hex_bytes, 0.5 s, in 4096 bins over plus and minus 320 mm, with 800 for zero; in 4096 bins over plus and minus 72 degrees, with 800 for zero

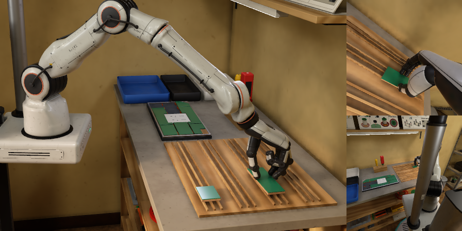R 306 678 1385, 0 100 0, 98 0 20, 34, tips 19 39 177, 34 92 178, 10 97 178, -14 57 89, -30 56 80. Base. Camera 726, 1 34 94, 100 -3 0

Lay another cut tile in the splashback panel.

A268056BD800800800DD28008008008008008008008008008028057E17FD8067E9800800800
